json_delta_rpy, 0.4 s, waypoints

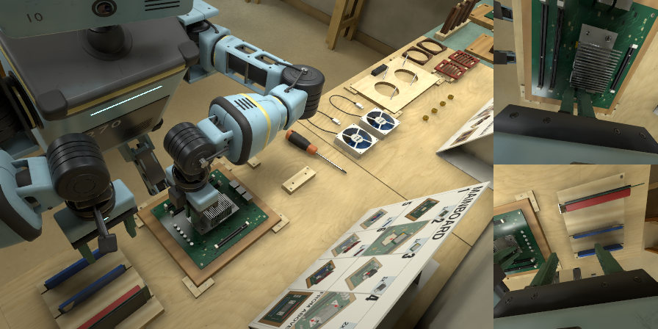R 413 -186 132, 0 0 -100, 2 -100 0, 70. L 416 -10 62, -1 0 -100, 100 1 -1, 8. Base. Camera 779 -249 721, -45 49 -75, 66 74 8

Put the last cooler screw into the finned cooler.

{"right": {"position": {"x": -0.1, "y": 0.2, "z": 0.1}}, "left": {"position": {"x": 0.1, "y": 1.0, "z": -4.0}, "rotation": {"roll": 0.1, "pitch": 0.1, "yaw": 0.0}, "grip": 0.05}}
